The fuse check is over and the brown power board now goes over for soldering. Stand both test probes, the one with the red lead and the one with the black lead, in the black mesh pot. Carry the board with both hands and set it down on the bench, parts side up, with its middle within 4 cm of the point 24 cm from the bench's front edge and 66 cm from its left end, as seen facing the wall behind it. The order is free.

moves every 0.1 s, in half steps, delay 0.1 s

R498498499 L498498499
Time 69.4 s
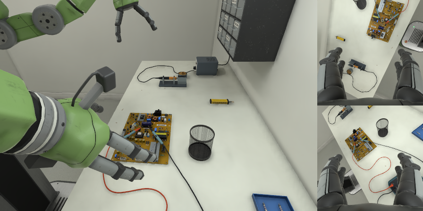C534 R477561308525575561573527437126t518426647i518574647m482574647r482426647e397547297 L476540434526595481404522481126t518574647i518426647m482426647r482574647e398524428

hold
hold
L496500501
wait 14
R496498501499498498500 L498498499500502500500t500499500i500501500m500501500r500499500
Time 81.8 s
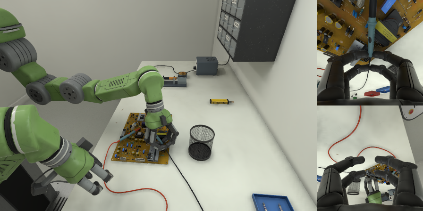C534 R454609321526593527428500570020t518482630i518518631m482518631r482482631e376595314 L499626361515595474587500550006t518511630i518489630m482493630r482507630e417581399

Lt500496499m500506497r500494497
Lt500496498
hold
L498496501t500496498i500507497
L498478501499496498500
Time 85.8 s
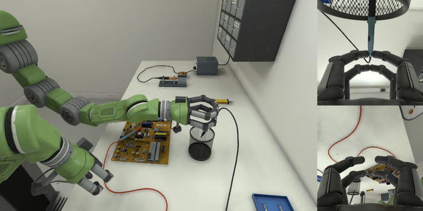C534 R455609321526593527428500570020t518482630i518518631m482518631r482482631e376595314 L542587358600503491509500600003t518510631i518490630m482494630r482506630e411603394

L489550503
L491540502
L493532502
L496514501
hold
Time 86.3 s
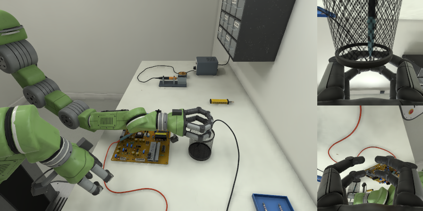C534 R455609321526593527428500570020t518482630i518518631m482518631r482482631e376595314 L540599359600503491509500600003t518510631i518490630m482494630r482506630e407609395

hold
Lt500499500i500503498m500502499r500498499
Li500501500m500501500r500499500
Lt500501500i500499500m500499500r500501500
Li500498500m500499500r500501500
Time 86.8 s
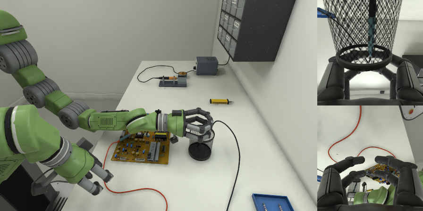C534 R454609321526593527428500570020t518482630i518518631m482518631r482482631e376595314 L540599359600503491509500600004t518510631i518490631m482493631r482507631e407610395

Lt500502500i500498500m500498500r500502500
Lt500503500i500497500m500496500r500504500
Lt500508500i500492500m500490500r500510500
L498498501t500506500i500494500
hold
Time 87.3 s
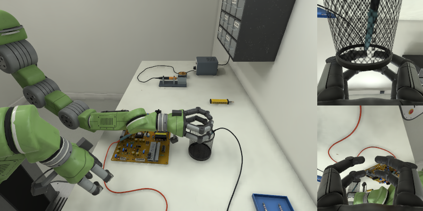C534 R454609321526593527428500570020t518482630i518518631m482518631r482482631e376595314 L540599359600503491509500600016t518516631i518484631m482487631r482513631e407610395

hold
hold
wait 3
L474496503499500502500t500502500i500498500m500497500r500503500
L450496508498500506500t500508500i500492500m500492500r500508500
L427498516499502512500t500513501i500487500m500487500r500513500
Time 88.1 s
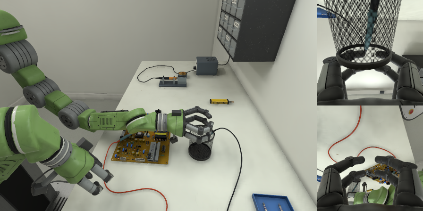C534 R455609321526593527428500570020t518482630i518518631m482518631r482482631e376595314 L538598359600504491509500600021t518519631i518482631m482482631r482518631e406610395

L418500530499502518500t500511501i500488500m500488500r500512500
L424506555499504533500
R499498504e502502499 L436512577499506546500e465482542
R501500517501500498500e503506505 L443516588499510554500e486482525
R504502537503500497500 L448518591498510558500t500500499
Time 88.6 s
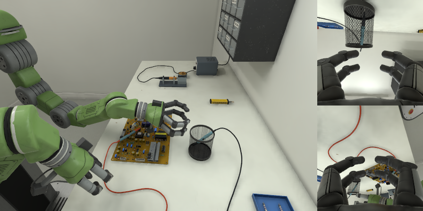C534 R454609322526593527428500570020t518482630i518518631m482518631r482482631e376595314 L520600369596526489511503599048t518532632i518468631m482468631r482532631e393613403

R507508556506500495500 L450522592497510560500
R508502571506500493500 L451516590498510558500t500500499
R508506581507500492500 L450518592495510559500
R508506588509500492500 L450518592495510559500
R510506588509500492500 L450518592495510559500
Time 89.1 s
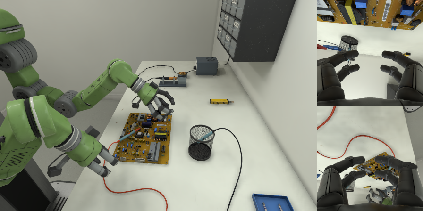C534 R457610339531590531428500570020t518482630i518518631m482518631r482482631e378603320 L505607394568570479516515598048t518532631i518468631m482468631r482532631e398603414

R510506588509500490500 L450520592495510559500
R510506586509500490500 L452520594495510559500
R510506586509500492500 L452520592495512559500
R508506579509500492500 L453520589496512557500
R507506571509500492500 L458518581495510553500
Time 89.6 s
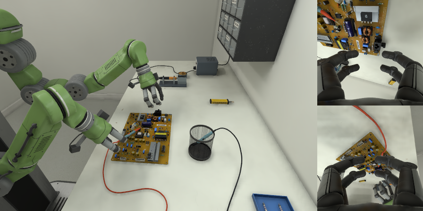C534 R460612359536586537428501570020t518482630i518518631m482518631r482482631e380609325 L493613414529591471515526595048t518532631i518468631m482468631r482532631e406590424

R503504553508500494500 L465512565497506541500
R503500534 L473508544498504529500
R499500516 L483504522499502516500
R498500506502500499500
hold
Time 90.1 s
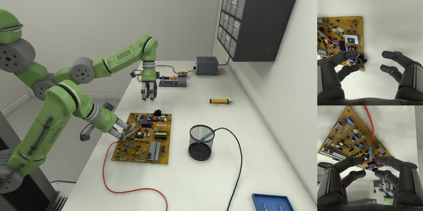C534 R461613372540583540429500570020t518482630i518518631m482518631r482482631e381612330 L484617429497594466511534593048t518532631i518468631m482468631r482532631e413575431

L498498499
hold
hold
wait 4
R499498496 L497498495
hold
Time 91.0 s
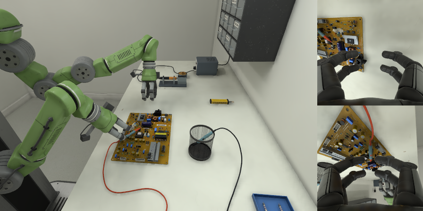C534 R461613372540582541429500570020t518482630i518518631m482518631r482482631e380612330 L484617429497594466511534593048t518532631i518468631m482468631r482532631e413575432

hold
hold
R501514502
R505530506
R507540506
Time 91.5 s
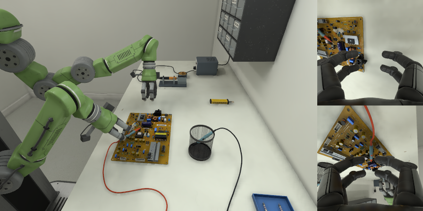C534 R461614372540582541429500570020t518482630i518518631m482518631r482482631e380613329 L484617429497594466511534593048t518532631i518468631m482468631r482532631e413575431

R505538504
R502532501
R498524499
R498512499501502498500
hold
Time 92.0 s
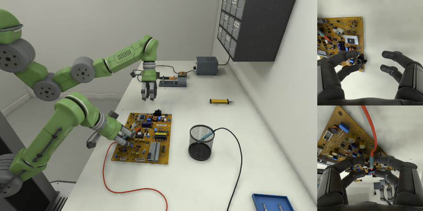C534 R463623374540582541429500570020t518482630i518518631m482518631r482482631e378616329 L484617429497594466511534593048t518532631i518468631m482468631r482532631e413575431

hold
hold
Rt500505500i500495500m500495500r500505500
hold
Rt500505500i500495500m500495500r500505500
Rt500503500i500495500m500495500r500505500
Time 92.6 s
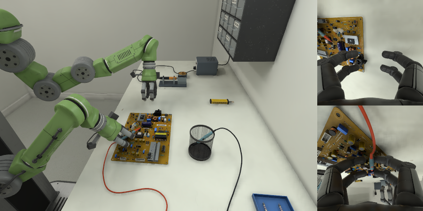C534 R463624374541582541429500571012t518486630i518514631m482514631r482486631e378617329 L484617429497594466511534593048t518532631i518468631m482468631r482532631e413575431

Rt500503500i500495500m500495500r500505500
Rt500503500i500495500m500495500r500505500
Rt500498500i500500499m500495500r500505500
Rt500499500i500498499m500497500r500503500
Rt500502498i500495497m500498498r500502498
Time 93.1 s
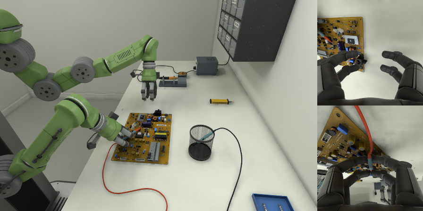C534 R463624374541582541429500571008t518488631i518511631m482507631r482493631e378617329 L484617429497594466511534593048t518532631i518468631m482468631r482532631e413575431

Rt500505497i500492496m500495496r500505496
Rt500506497i500492496m500494496r500506496
hold
hold
R497478497497496497500i500492496
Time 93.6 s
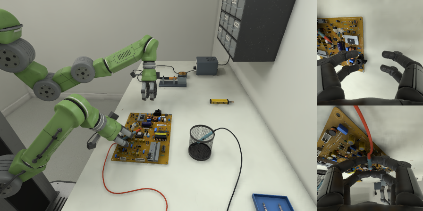C534 R463624374541582541429500571004t518489630i518509631m482506629r482494629e378617329 L484617429497594466511534593048t518532631i518468631m482468631r482532631e413575431

R499456498492490493500
R507438498485482487500
R516436496478474481500
R523442492472468475500
R530452490468464474500
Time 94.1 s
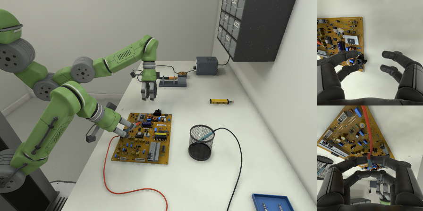C534 R465612373544582537420516558004t518489630i518509631m482506629r482494629e383610332 L484617429497594466511534593048t518532631i518468631m482468631r482532631e413575431

R534458489466462473500
R535460487464462473500
R535462487464464473500
R535462487464464475500
R535464487461464476500
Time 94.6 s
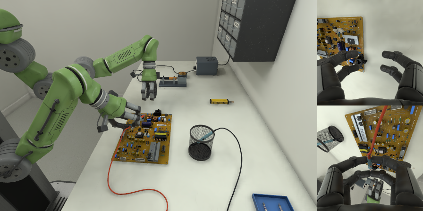C534 R474602370551581529414546524004t518489630i518509631m482506629r482494629e388603334 L484617429497594466511534593048t518532631i518468631m482468631r482532631e413575431

R535464487461464476500
R534464489461464476500
R535464487461464478500
R535464487458464479500
R537464488458464479500
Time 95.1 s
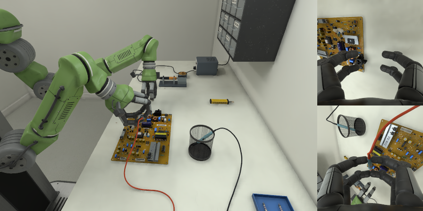C534 R484593368560578519425563478004t518489630i518509631m482506629r482494629e393596336 L484617429497594466511534593048t518532631i518468631m482468631r482532631e413575431

R539466488458466481500
R542468485457466483500
R544470484457466483500
R549472483457466483500
R553474482454468485500
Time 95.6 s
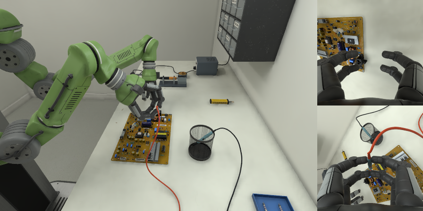C534 R497584364568573509452553430004t518489630i518509631m482506629r482494629e400588338 L484617429497594466511534593048t518532631i518468631m482468631r482532631e413575431

R558476479454468485500
R565480477454468487500
R572484475454470487500
R579490473454472487500
R581496473458474488500
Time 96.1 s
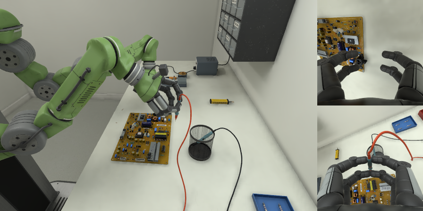C534 R513580360573568501478526406004t518489630i518509631m482506629r482494629e406581339 L484617429497594466511534593048t518532631i518468631m482468631r482532631e413575431

R567498478465478490500
R547498482477486493500
R524498490487492496500
hold
hold
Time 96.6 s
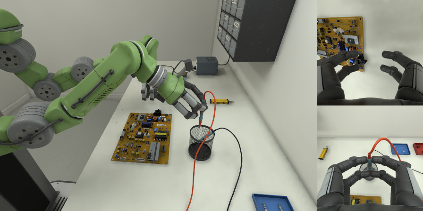C534 R528579355578563496495500400004t518489630i518509631m482506629r482494629e413575339 L484617429497594466511534593048t518532631i518468631m482468631r482532631e413575431

R497498497
hold
hold
hold
R500518500501500496500
R504538501500500494500
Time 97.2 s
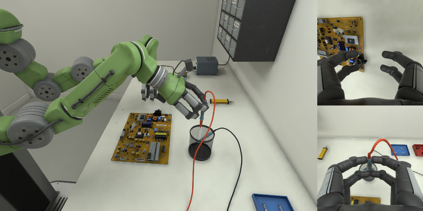C534 R529579355578562496495500400004t518489630i518509631m482506629r482494629e413576338 L484617429497594466511534593048t518532631i518468631m482468631r482532631e413575431

R500556500
R492558498
R486560498
R486558498
R488552499
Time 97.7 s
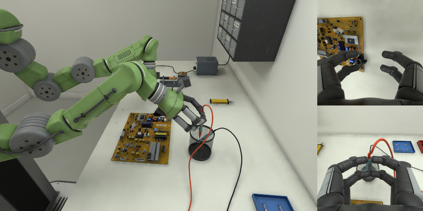C534 R528592355580560496495500400004t518489630i518509631m482506629r482494629e410585338 L484617429497594466511534593048t518532631i518468631m482468631r482532631e413575431

R490546499
R494526500
R496510499
hold
hold
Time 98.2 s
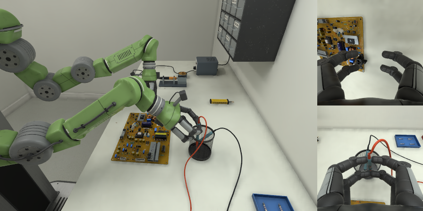C534 R527602355580560496495499400004t518489630i518509631m482506629r482494629e407591337 L484617429497594466511534593048t518532631i518468631m482468631r482532631e413575431

hold
Rt500503499i500496498m500497499r500503499
Rt500501500i500499500m500499500r500501500
Rt500499500i500501500m500501500r500499500
Rt500498500i500501500m500502500r500498500
Rt500497499i500502499m500502499r500498499
Rt500497499i500502499m500503499r500497499
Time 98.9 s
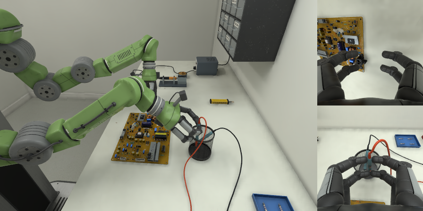C534 R527602355580560496495499400007t518488631i518511631m482507630r482493630e407591337 L484617429497594466511534593048t518532631i518468631m482468631r482532631e413575431

Rt500494499i500507499m500509500r500491500
Rt500496501m500509501r500491501
Rt500498501
Rr500495501
Rr500496501
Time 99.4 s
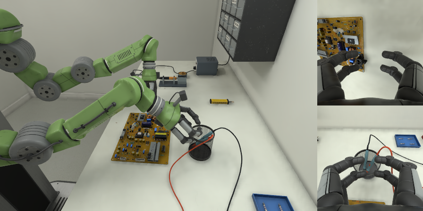C534 R527602355580560496495499400020t518482630i518517630m482516630r482484630e407591337 L484617429497594466511534593048t518532631i518468631m482468631r482532631e413575431

hold
Rr500498501
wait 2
R477484500502500501500t500495500i500505500m500506500r500493501 L496500493
R456470500503500503500t500489500i500511500m500511500r500486501 L496502486
R432460499505498512500t500487500i500513500m500514500r500486500 L495502482
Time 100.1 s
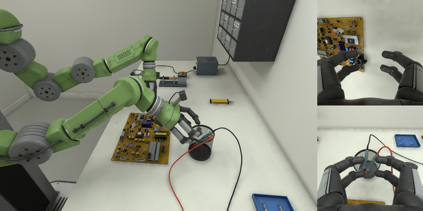C534 R525601355579561496495500400022t518481631i518519630m482518630r482480631e406591337 L484617428497594466511534593048t518532631i518468631m482468631r482532631e413575431

R418468497510498522500r500492500 L494504477
R412492493517496536500 L493506473
R418520489521494548500 L494508469
R423536486524494555500r500501499 L495508467
R425542485526494555500 L495510467
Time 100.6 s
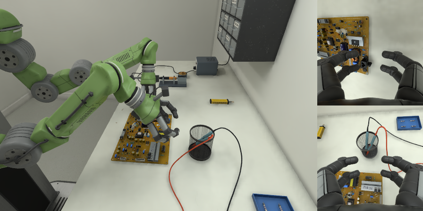C534 R506598355564577506497510401048t518468631i518532630m482532630r482467631e402590334 L483619423497594466511534594048t518532631i518468631m482468631r482532631e412578428

R425542486526494555500 L494508469
R425544486526494555500 L493506473
R431552488524494555500 L495504476
R441562489523494550500 L495504480
R461560491517496536500 L498502485
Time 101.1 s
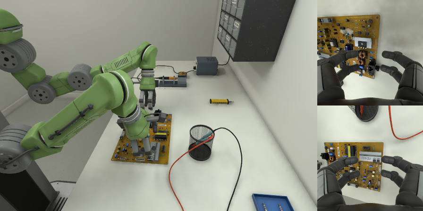C534 R486611352522594526493528404048t518468631i518532630m482532630r482468630e403585326 L483621415497594466511534593048t518532631i518468631m482468631r482532631e411581425

R481550494508498521500 L496502491
R492528498 L495500494
R496510499501500502500
L498498499
hold
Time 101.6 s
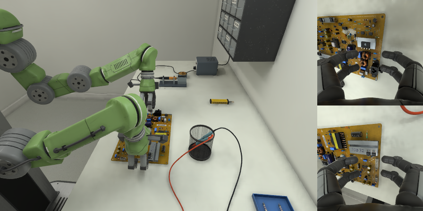C534 R481622351504594534489534407048t518468631i518532630m482532630r482468630e404586324 L482622413497594466511534593048t518532631i518468631m482468631r482532631e410582424

hold
hold
hold
R496512499 L497512497
R496526499 L497524497e501510498
R498534499 L497532497
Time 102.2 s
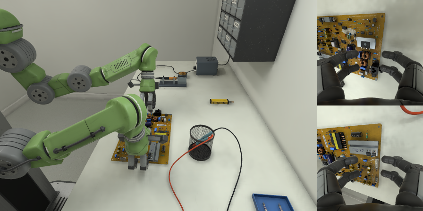C534 R481622351504594534489534407048t518468631i518532630m482532630r482468630e404586324 L483622413497594466511534593048t518532631i518468631m482468631r482532631e410583424

R499530502 L497528497500502500500
R498520506 L496520493
R498508508 L496510491500500500500
R499504510m500500501r500500501 L496508486
R501504511 L496508484
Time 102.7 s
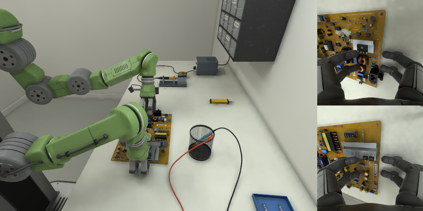C534 R481628352504594534489534407048t518468631i518532630m482532630r482468630e404589324 L482628412496594467512533594049t518533631i518468631m482468631r482532631e410586424

R501504511i500501501 L496508484t500498500
R499504510 L496506486r500499500
Rm500500502e499480504
R498504508 Lt500496500
Ri500498501e499484502 Lr500497500
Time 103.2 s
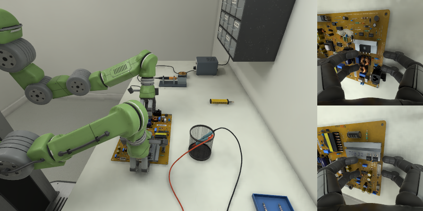C534 R481628354505594533489533406050t518468631i518534630m482534630r482468631e404589325 L482628411497595468511532594051t518535631i518468631m482468631r482534631e410586423

Lt500495500r500496500
Ri500497501m500497502
R499504504m500496501 L497504489t500494500r500495500
R499492504i500496501 L497494489
R499480504m500495501 L495480488
